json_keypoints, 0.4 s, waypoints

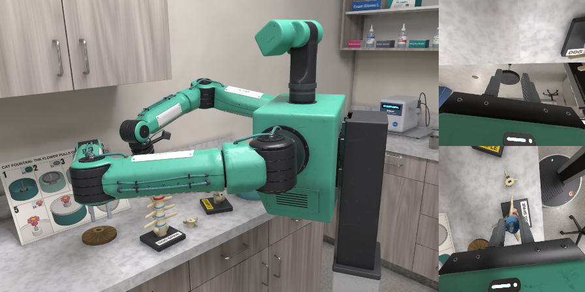R 518 33 212, -13 -32 -94, -92 40 0, 26. L 623 205 155, -34 31 -89, -67 -74 0, 38. Base. Camera -117 1036 679, 36 -89 -28, -93 -37 -3
{"right": {"points": [533.5, 71.9, 324.1, 538.5, 24.4, 211.6, 496.6, 42.5, 211.4]}, "left": {"points": [662.9, 168.3, 261.9, 603.1, 184.0, 155.1, 641.9, 226.5, 155.1]}, "base": [0.0, 0.0, 0.000]}

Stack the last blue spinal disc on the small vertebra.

{"right": {"points": [532.9, 72.3, 321.5, 534.9, 26.2, 209.0, 499.0, 41.6, 208.9]}, "left": {"points": [662.8, 168.1, 261.9, 603.0, 183.9, 155.1, 641.8, 226.4, 155.2]}, "base": [0.0, -0.1, 0.000]}
